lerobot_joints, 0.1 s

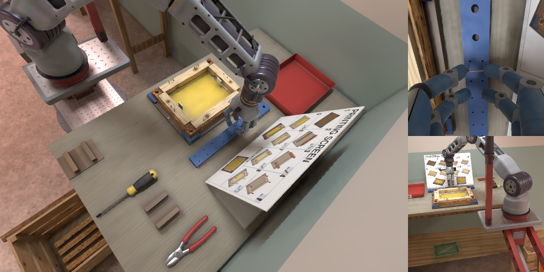R joints -30 50 72 0 58 30, 888 349 885, 0 0 -100, 100 0 0, 21, tips 18 -18 147, 18 19 146, -18 15 145, -18 -15 145. Torso joints 380. Base. Camera 1036 -15 1505, -27 35 -90, 65 75 10
{"j1.pos": -30.4, "j2.pos": 49.9, "j3.pos": 72.2, "j4.pos": 0.1, "j5.pos": 58.0, "j6.pos": 30.4, "grip.pos": 17, "thumb_x.pos": 18.4, "thumb_y.pos": -18.0, "thumb_z.pos": 146.6, "index_x.pos": 18.4, "index_y.pos": 18.9, "index_z.pos": 146.4, "middle_x.pos": -18.4, "middle_y.pos": 15.2, "middle_z.pos": 145.0, "ring_x.pos": -18.4, "ring_y.pos": -14.9, "ring_z.pos": 145.0, "t1.pos": 380.0, "forward.pos": 0.0, "left.pos": 0.0, "turn_left.pos": 0.0}

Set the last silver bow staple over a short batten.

{"j1.pos": -31.2, "j2.pos": 47.6, "j3.pos": 72.5, "j4.pos": 0.1, "j5.pos": 60.0, "j6.pos": 31.2, "grip.pos": 5, "thumb_x.pos": 18.4, "thumb_y.pos": -14.0, "thumb_z.pos": 145.5, "index_x.pos": 18.4, "index_y.pos": 14.7, "index_z.pos": 145.3, "middle_x.pos": -18.4, "middle_y.pos": 14.1, "middle_z.pos": 145.0, "ring_x.pos": -18.4, "ring_y.pos": -13.6, "ring_z.pos": 144.8, "t1.pos": 380.0, "forward.pos": -0.1, "left.pos": 0.0, "turn_left.pos": 0.0}
